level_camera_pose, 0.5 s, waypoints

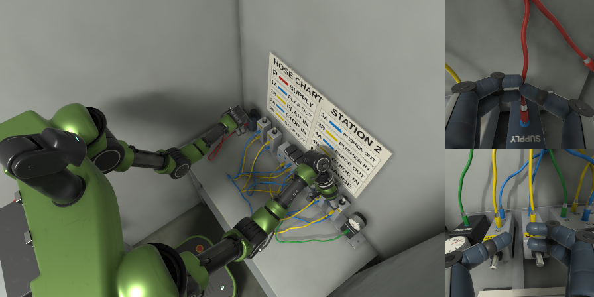R 291 1101 420, 7 100 5, -55 0 84, 18, tips 0 -18 130, 12 16 131, -12 17 131. L -36 1217 858, 12 99 5, -39 0 92, 0, tips 0 9 129, 12 -5 131, -12 -5 131. Base. Camera 1277, -8 85 52, 100 10 0
R573775355507600505445500584018t500500500i500500500m500500500 L491804465512599505461500592000t500500500i500500500m500500500 B500500500

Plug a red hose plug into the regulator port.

R573775355507600505445500584017 L492804465512599506458500591000t500501499i500496499m500497499
